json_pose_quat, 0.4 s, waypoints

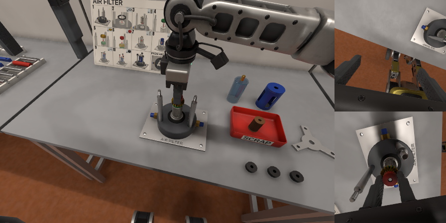R 416 1 142, 1 -1 -100, -99 12 -1, 27. L 331 229 314, 0 0 -100, 0 -100 0, 110. Base. Head 5 50. Camera 117 7 427, 64 6 -77, 9 -100 0
{"right": {"position": [0.416, 0.001, 0.142], "rotation": [0.002, -0.662, 0.750, -0.007], "gripper": 0.027}, "left": {"position": [0.331, 0.229, 0.314], "rotation": [0.000, 1.000, 0.000, 0.000], "gripper": 0.110}, "base": [0.000, 0.000, 0.000], "head": [0.086, 0.873]}

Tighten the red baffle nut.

{"right": {"position": [0.416, 0.001, 0.141], "rotation": [0.002, -0.395, 0.919, -0.005], "gripper": 0.023}, "head": [0.086, 0.871]}
